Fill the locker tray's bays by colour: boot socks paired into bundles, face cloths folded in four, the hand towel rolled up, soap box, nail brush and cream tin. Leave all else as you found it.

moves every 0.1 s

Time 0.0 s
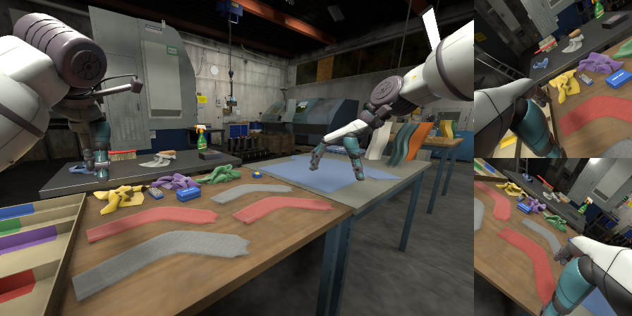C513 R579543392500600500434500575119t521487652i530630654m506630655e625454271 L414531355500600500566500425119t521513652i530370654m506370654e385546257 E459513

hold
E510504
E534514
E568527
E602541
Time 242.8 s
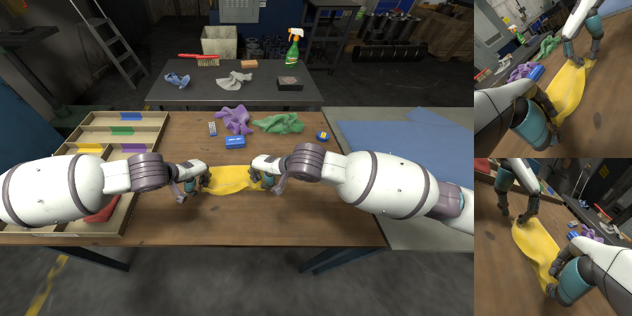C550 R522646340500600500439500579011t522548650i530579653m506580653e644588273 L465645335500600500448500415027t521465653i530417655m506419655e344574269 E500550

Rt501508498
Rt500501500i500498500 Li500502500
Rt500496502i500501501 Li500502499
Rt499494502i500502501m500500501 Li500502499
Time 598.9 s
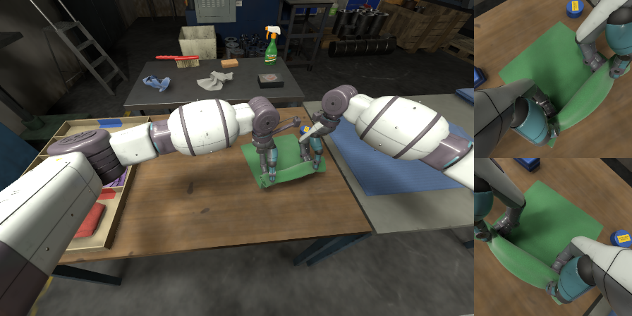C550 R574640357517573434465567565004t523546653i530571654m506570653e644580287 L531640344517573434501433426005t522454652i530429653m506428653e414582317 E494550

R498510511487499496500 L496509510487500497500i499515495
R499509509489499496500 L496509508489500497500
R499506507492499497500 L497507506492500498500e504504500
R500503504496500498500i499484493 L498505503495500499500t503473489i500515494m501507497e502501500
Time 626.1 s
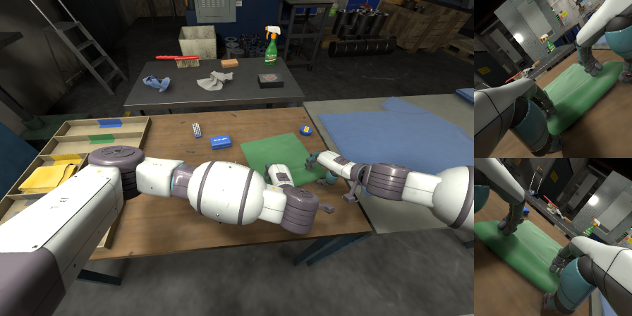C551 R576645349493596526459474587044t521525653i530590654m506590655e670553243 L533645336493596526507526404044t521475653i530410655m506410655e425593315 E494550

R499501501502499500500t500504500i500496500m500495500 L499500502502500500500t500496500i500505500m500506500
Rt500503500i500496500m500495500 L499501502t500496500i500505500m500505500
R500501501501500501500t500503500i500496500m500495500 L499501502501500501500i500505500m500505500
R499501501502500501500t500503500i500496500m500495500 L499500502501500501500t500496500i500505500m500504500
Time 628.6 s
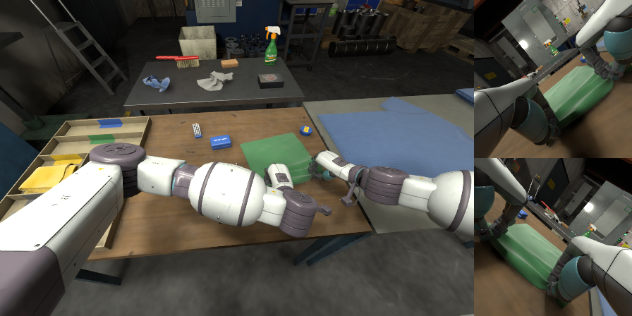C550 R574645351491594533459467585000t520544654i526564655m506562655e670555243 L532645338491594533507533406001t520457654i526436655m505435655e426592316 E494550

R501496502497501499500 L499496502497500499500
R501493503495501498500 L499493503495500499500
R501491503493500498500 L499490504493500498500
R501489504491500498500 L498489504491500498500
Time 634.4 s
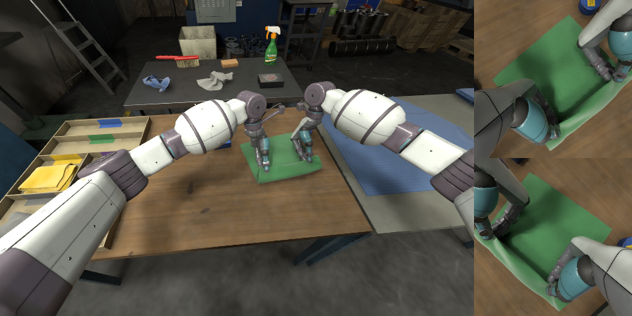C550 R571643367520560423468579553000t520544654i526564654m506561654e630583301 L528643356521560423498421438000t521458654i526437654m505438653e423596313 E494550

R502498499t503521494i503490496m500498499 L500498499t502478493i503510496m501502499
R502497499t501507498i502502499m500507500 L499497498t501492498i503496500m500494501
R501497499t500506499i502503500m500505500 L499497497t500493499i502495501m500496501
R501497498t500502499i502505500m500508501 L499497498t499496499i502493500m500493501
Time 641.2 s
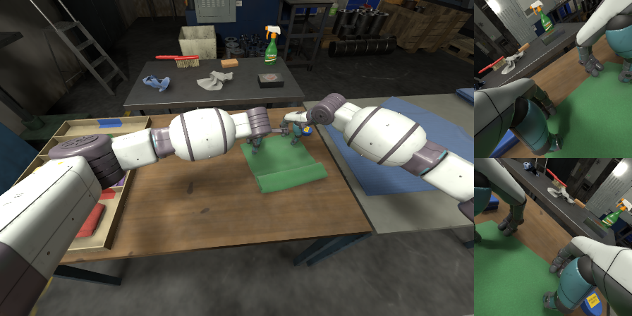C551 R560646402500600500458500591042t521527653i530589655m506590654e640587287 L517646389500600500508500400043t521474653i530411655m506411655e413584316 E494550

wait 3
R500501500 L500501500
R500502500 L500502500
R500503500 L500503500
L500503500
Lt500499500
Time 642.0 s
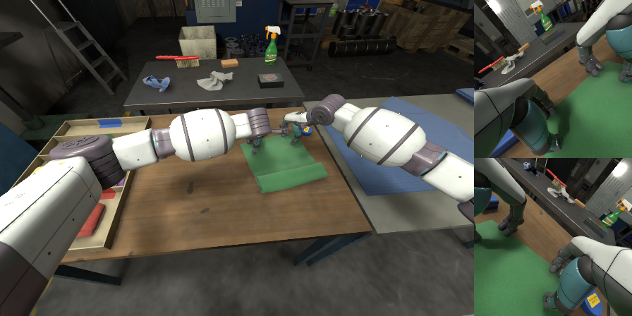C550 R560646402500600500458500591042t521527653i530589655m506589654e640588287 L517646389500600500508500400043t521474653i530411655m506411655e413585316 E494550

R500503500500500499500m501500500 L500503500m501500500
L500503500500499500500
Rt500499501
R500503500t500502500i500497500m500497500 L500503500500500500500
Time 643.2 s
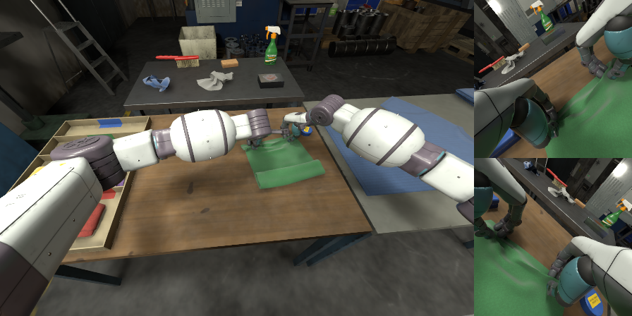C550 R560647402501600501458500591008t523548649i530574652m506578652e640588287 L518647389500600501509501400006t523450649i530426652m506422652e413585316 E494550

Rt499493503i500502502m500500502 Lt499506502i500499501
Rt499494503i500503502 Lt499507503i500498501m500500501
Rt499495502 Lt499506502m500500501
Rt499496501i500503501 Lt499505502i500497501
Rt499495501i500504501m499502501 Lt499506502i500496501m500498501
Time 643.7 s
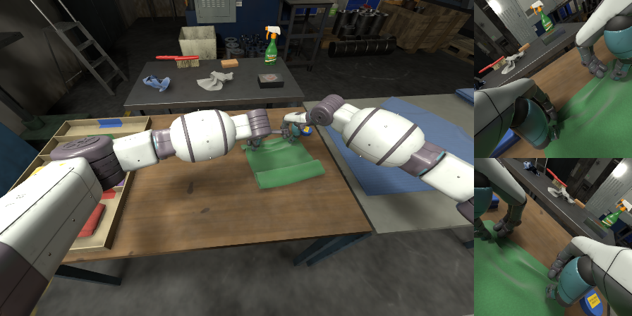C550 R560647402501600501458500591014t522542652i530575654m506578654e640588287 L518647389500600501509501400012t522456651i530425653m506422653e413585316 E494550

Rt499493501i500506501m499503501 Lt499508502i500494501m500497501
Rt500493501 Lt499508501
R501504500t500493501i500505501m500504501 Lt500508501i500495501m500497501
Rt500494501i501505501 Lt500508501i500496501m500497501
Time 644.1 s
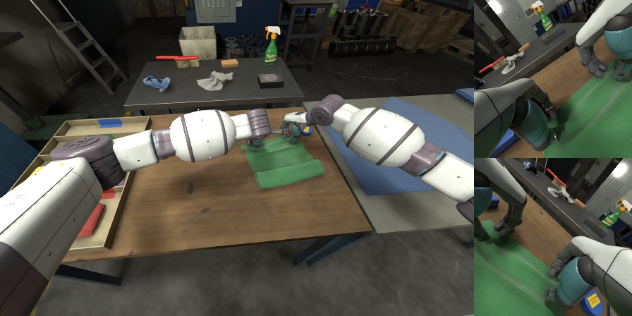C550 R560647402501600501458500591022t521537652i529579654m506580654e640588287 L518647389500600501509501400021t521462652i530421654m506420654e413585316 E494550

Rt500500501i500501500m500501500 Lt500502501i500500501m500500501
R500503501t500507499i500496499m500498500 Lt500496500i500501500
Rt501513497i500492498m500496499 Lt501488497i500506498m500503499
R500504501t502516495i500490497m500494498 L500503501t501481495i500511497m500506498
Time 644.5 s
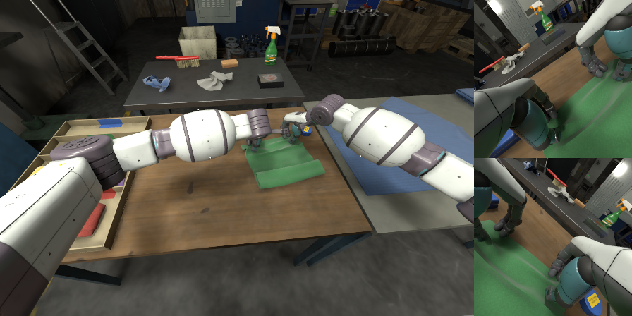C550 R560647402501600500458500591015t522542652i530576653m506578654e640588287 L518647389500600501509501400018t522459652i530422654m506421654e413585316 E494550

Rt502519494i500487496m500493498 Lt502478493i500514496m500507498
Rt501515495 Lt502483494i499512496m500506498
Rt501512496m500496499 L499503500m500505499
R500503500t500510497 Lt501490497i500508498
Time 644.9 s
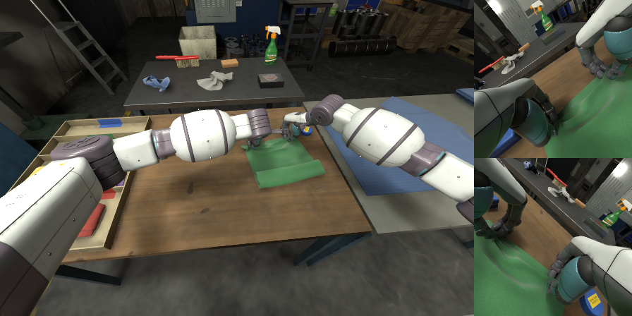C550 R560647402501600501458500591002t523551650i530572653m506574652e640588287 L518647389500600501509501400002t522449650i529428652m506427652e413585316 E494550

Rt500507498i500493498m500497500 L499503500t501493498i500506499m500502500
Rt500504499i500494499m500498500 Lt501495499i500505499
R501504500t499501500i500496500 Lt500498500i500503499m500501500
Rt499499501i500498500m500499501 Lt500501501i500501500m500500501
Rt500504499i500495499m500498500 Lt500497499i500504499m500502500
R500504500 Lt500495499i500505499
Rt501512496i499490497m500495499 Lt501487496i500510497m500505498
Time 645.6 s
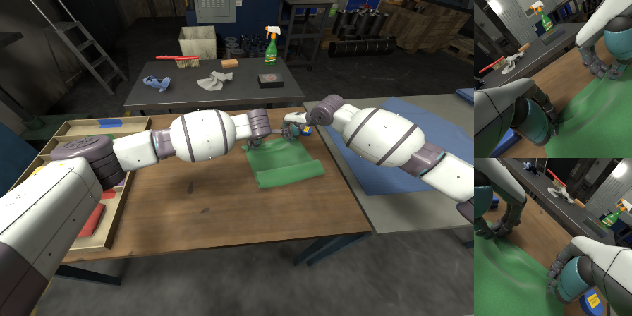C550 R560647402501600501458500591002t523549651i530571654m506573653e640588287 L518647389500600501509501400002t522450651i530428653m506427653e413585316 E494550

Rt501518493i499486495m500493498 Lt502481493i499514495m500507497
Rt501520492i500485494m500493497 Lt502481492i499515494m500508497
R501504500t502520492i500485494m501493497 Lt502481492
L499503500
Ri499484494 Lt502481492i500516495
Rt501520492
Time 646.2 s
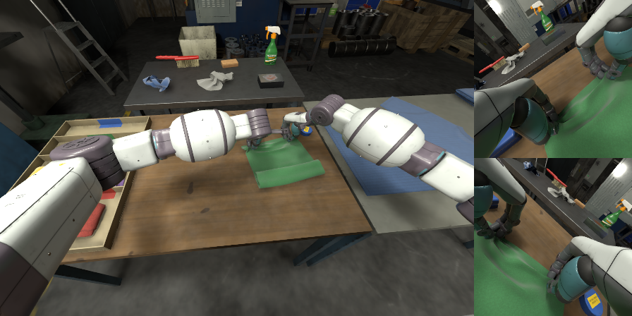C550 R560647402501600501458500591000t523550651i530571654m506570653e640588287 L518647389500600501509501400000t522449651i529428654m506430653e413585316 E494550

Lt502480492i500516494m501506498
Li500516494m501507498
hold
Lt502479491i499516494m500507497
Lt502478491i499517494
R501503500
R501502500 L500502500m500507497
R501499501 L500500500i499517493
R501496501t501521492 L500497500m500507497
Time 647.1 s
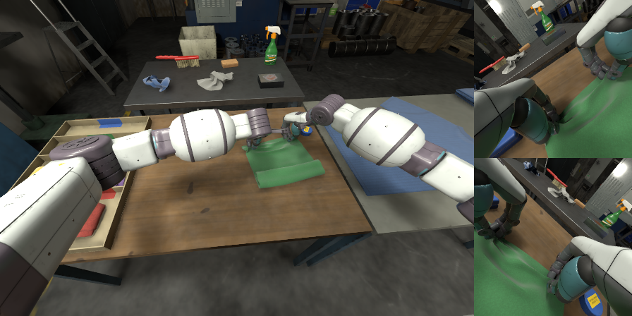C550 R560646402501600500458500591000t523550651i530571654m506570653e640588287 L517646389500600501509501400000t523449652i531429654m506432653e413585316 E494550

R501492500 L500493500
R501490499m500493497 L499490499t502477490
R500488499i500482493m500492497 L499489499
R499488500 L499489498499500500500
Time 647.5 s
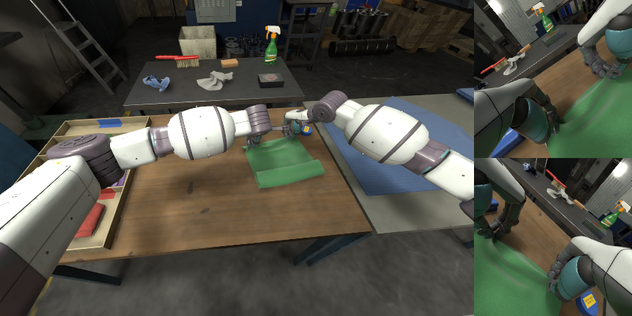C550 R560643401501600500458500591000t523551651i530572654m506570653e641586287 L517643388500600501509501400000t523449652i531429654m506432653e412584316 E494550

R499488500499500501500 L500489498
R500490500t501522491 L499489499e499491503
R501491499 L499489500
R500492499 L499491501
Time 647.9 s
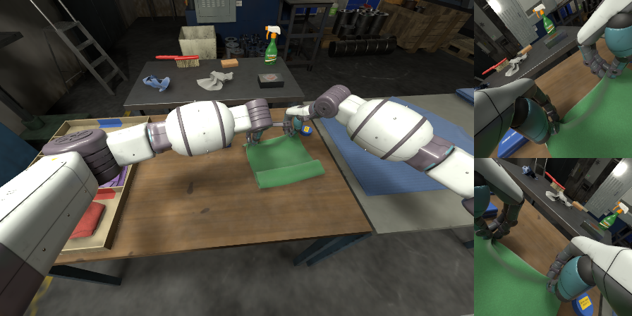C551 R560638402500600500458500591000t524551652i531571654m506569653e641585287 L517638388500600500509500400000t523449652i531429654m506432653e411581317 E494550

R500494499 L500495500
hold
hold
hold
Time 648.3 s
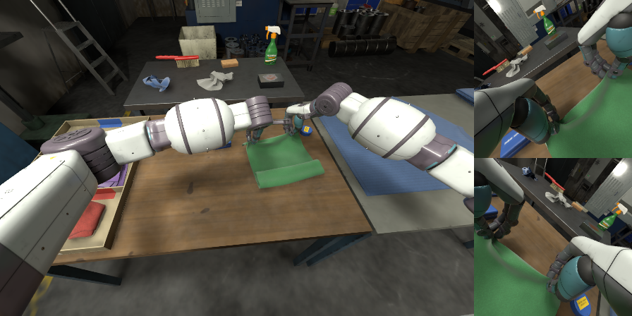C551 R560637401500600499458500591000t524551652i531571654m506569653e641584287 L517637388500600500509500400000t523449652i531429654m506432653e411580317 E494550

L500500500
hold
R500497500 L500497500
R500491501501499500500 L500491500
R500482501 L500482501501501501500
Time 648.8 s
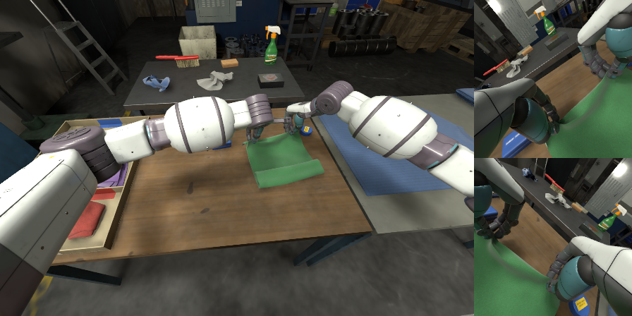C551 R560635401500600500458500591000t524551652i531571654m506569653e642584287 L517634388500600500509500400000t523449652i531429654m506432653e411580317 E494550

R500475500502500500500 L500474502
R500470499 L500470502502500501500e499484505
R499468499502500500500 L500469501e498483505
R499467500502500501500 L500469500501500501500e499483505
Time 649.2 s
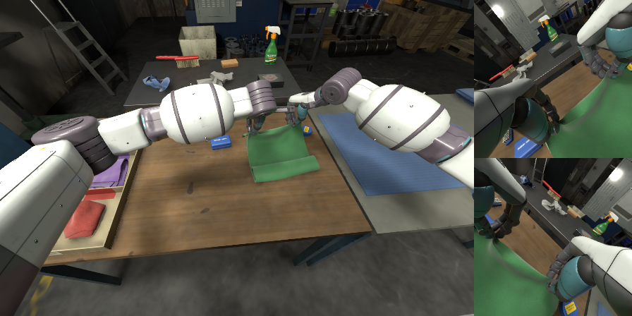C550 R560623402500600503458497591000t524551652i531571654m506569653e643581288 L517623389499600502508502400000t523449652i531429654m506432653e411574319 E494550

R499468499 L501467501501500501500e500484505
R499467499502500500500 L501466501502500501500e500483505
R498468499502499500500 L502467501502500500500e500483505
R498468500502499501500 L501468501502500500500
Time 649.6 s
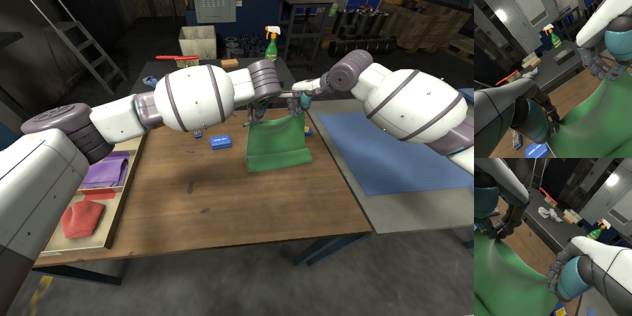C550 R559609401499600506457494590000t524551652i531572654m506569653e644576288 L517609389499600505508505400000t523449652i531429654m506432653e411568321 E494550

R499467501502500501500 L500469502502500501500
R500467503e501488505 L500469503502500501500
R500467504502500500500e500487506 L500469504502500501500
R500469505502500501500 L499469506502500501500
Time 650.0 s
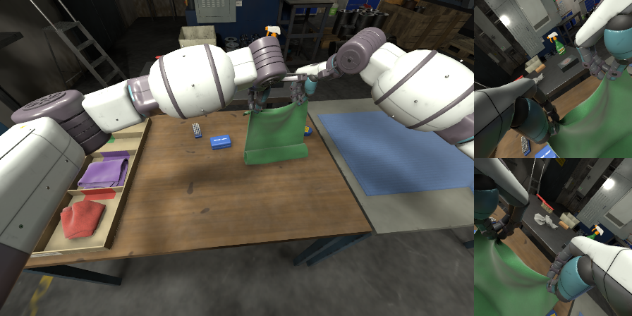C551 R559596403498600509458491590000t524551652i531572654m506569653e645572290 L517597391497600508508508401000t523449652i531429654m506432653e411562323 E494550

R501470505502500501500 L498470507502500501500
R502470506502500501500 L498470507502500501500e500483504
R501470507502500500500 L498469506502500500500e500481503
R499471506502500500500 L498470506502500500500e500482503
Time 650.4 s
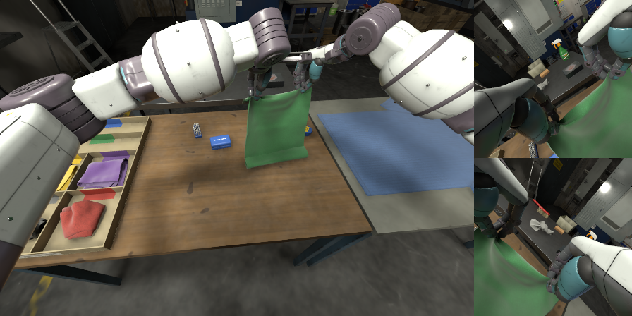C551 R560584405497599511458489590000t524551652i531572654m506569653e644569293 L516584394497599511508511401000t523449652i531429654m506433653e412555324 E494550

R498468506503500501500 L499468506502500500500e501482502
R498470504 L499471505502500501500
R499467506503500501500 L499468505503500501500
R498469506 L498470506503500501500
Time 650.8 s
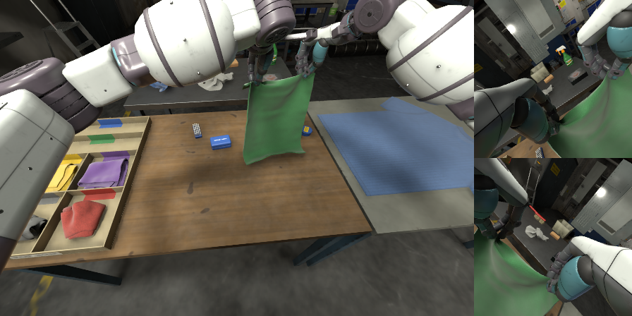C550 R559571408496599515458485589000t524551652i531572654m506569653e642565296 L516572396496599514508515401000t523449652i531429654m506433653e413548325 E494550

R497470507503500500500 L497469508503500501500
R496470508503500500500 L497468509503500501500e501480502
R496471509503500501500e494489510 L496467509503500501500e501479501
R497474508503500501500 L497471508e501482501
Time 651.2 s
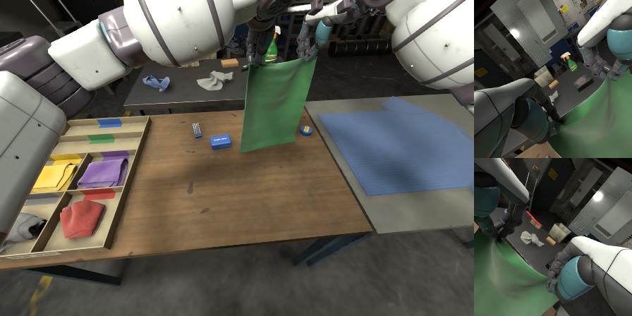C551 R557559411495598519458481589000t524551652i531572654m506569653e639562300 L514559400494598518508519402000t523449652i531429654m506433653e413540326 E494550

R498477505 L498477506502500500500
R498488502501500500500 L499489503
R499493502 L499493502
L500498501501500500500
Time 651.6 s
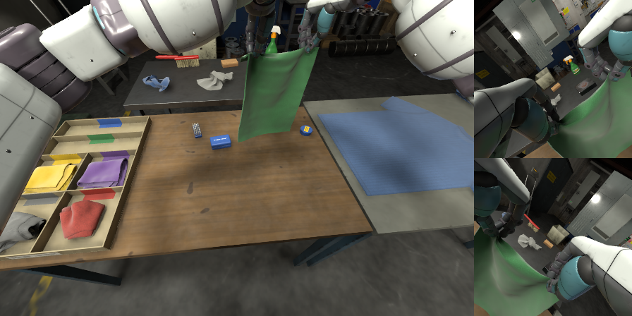C551 R557554412495598520458480589000t524551652i531572654m506569653e638559303 L514553401494598519508520402000t523449652i531429654m506433653e414536326 E494550

hold
hold
hold
hold
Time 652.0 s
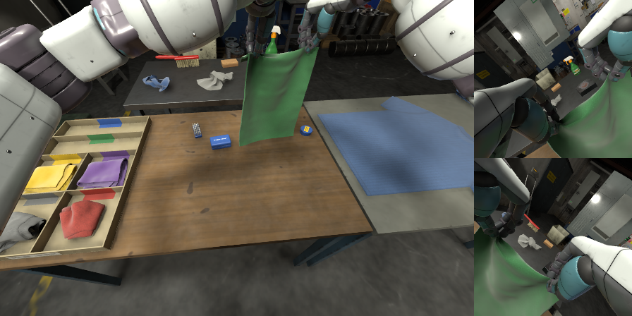C551 R557554412495598520458480588000t524551652i531572654m506569653e638559303 L514554401494598520508520402000t523449652i531429654m506433653e414537326 E494550

hold
hold
hold
hold
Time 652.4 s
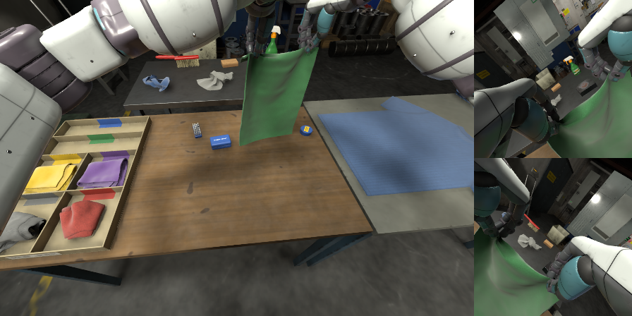C551 R557554412495598520458480588000t524551652i531572654m506569653e638559303 L514554401494598520508520402000t523449652i531429654m506433653e414537326 E494550

hold
hold
hold
hold
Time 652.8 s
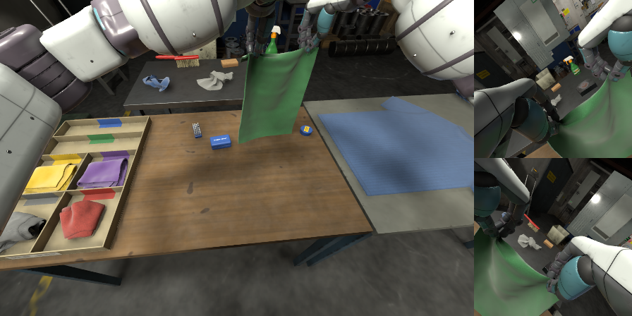C551 R557554412495598520458480588000t524551652i531572654m506569653e638559303 L514554401494598520508520402000t523449652i531429654m506433653e414537326 E494550

hold
hold
hold
hold
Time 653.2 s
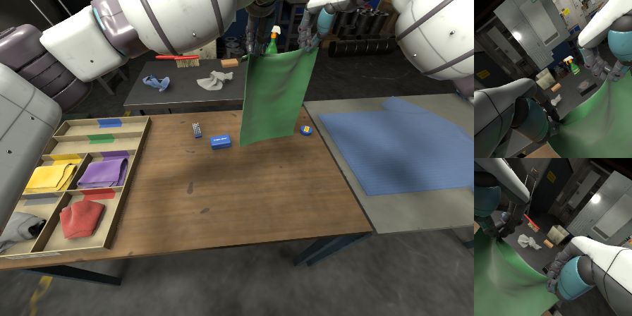C551 R557554412495598520458480589000t524551652i531572654m506569653e638559303 L514554401494598520508520402000t523449652i531429654m506433653e414537326 E494550

hold
hold
hold
hold
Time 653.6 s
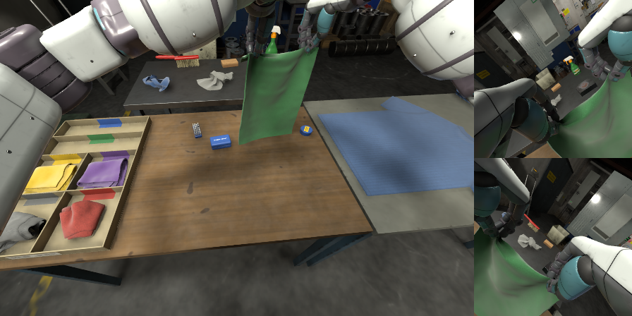C551 R557554412495598520458480588000t524551652i531572654m506569653e638559303 L514554401494598520508520402000t523449652i531429654m506433653e414537326 E494550

R501501498 L500502497499500500500
R503503495499500500500 L501504493
R504506490498500500500 L502508489499500500500
R504509487498500500500 L503510486498500499500
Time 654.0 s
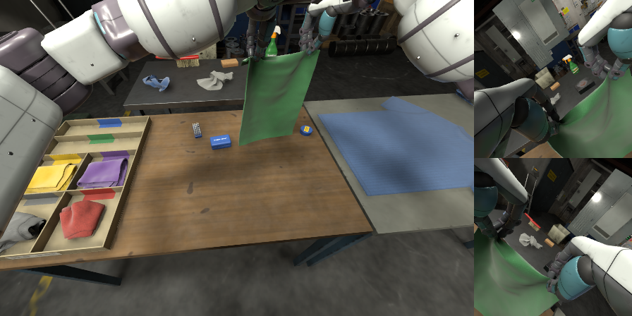C551 R558556409495598519458481589000t524551652i531572654m506569653e639560301 L515556398495598519508519402000t523449652i531429654m506433653e413538326 E494550

R505512485498500500500 L503512484497500499500
R506514485497500500500 L504513483
R506515483497500499500 L504517482498500500500e498507499
R506517481497500499500 L504520480497500500500e497508498
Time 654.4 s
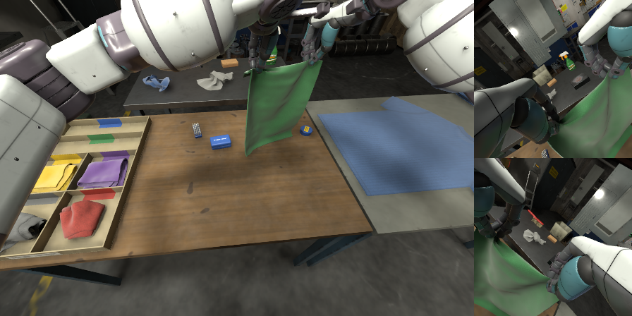C551 R560562403496599516458484589000t524551652i531572654m506569653e643561296 L516562391496599516508516402000t523449652i531429654m506433653e412542326 E494550

R506519478 L505521479497500499500e498511499
R507520477498500500500 L507523477497500499500e500514499
R507523476497500499500 L507524476497500500500
R508520477497500499500 L507521477497500500500
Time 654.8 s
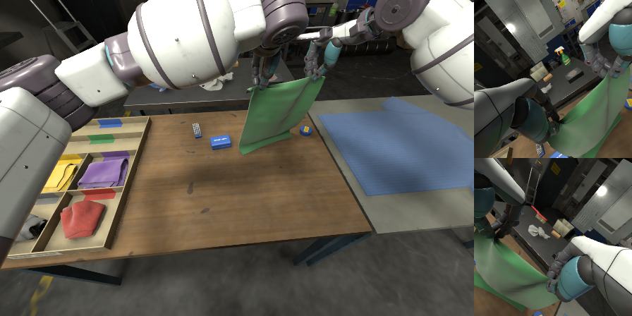C551 R562569395497599513458486590000t524551652i531572654m506569653e649562288 L518570383497599513508513401000t523449652i531429654m506433653e412547325 E494550

R506524477497500499500 L506524477497500500500
R506524478497500500500 L506524478497500499500
R506524478496500499500 L507522478496500499500
R506523478495500499500 L508523478495500499500e504513500
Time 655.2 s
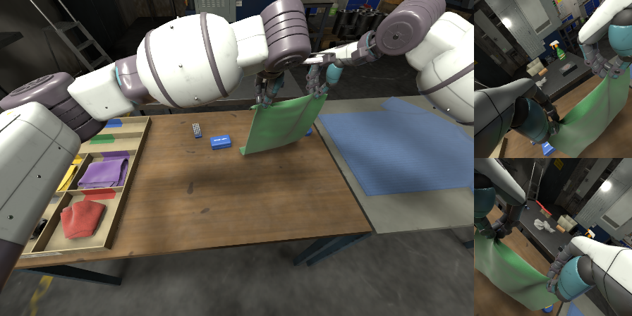C550 R565580384498600509458492590000t524551652i531572654m506569653e655562280 L521581372498600508508508401000t523449652i531429654m506433653e413554325 E494550

R506523478495500499500e510495484 L509523478495500499500e504512500
R506523478495500499500 L508525478495500499500e504515499
R507523477495500499500 L507526478495500499500e503517498
R506525476494500499500 L506527478495500499500
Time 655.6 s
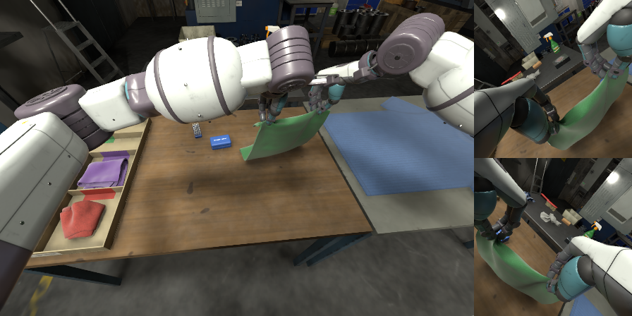C551 R568589374500600502458498591000t524551652i531572654m506569653e659560272 L525591363500600502508502400000t523449652i531429654m506433653e414559324 E494550

R506525477494500499500 L505527478494500499500
R506525479495500499500m500493497 L504525478494500499500
R507526479495500499500 L504525477495500499500
R508526477495500498500 L506524476495500499500e499505498
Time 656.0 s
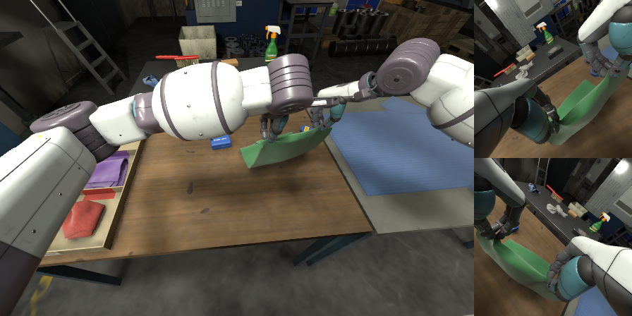C551 R570600365501600495458505591000t524551652i531571654m505569653e662559266 L526601353501600495508494400000t523448652i531429654m506433653e415567322 E494550

R507524477495500498500m501493497 L506523477495500499500e498494500
R506522478495500499500 L505519479495500499500e499497500
R505522479493499499500i498481493 L505521480493500498500e500511498
R505522481492500498500 L505521481491500498500
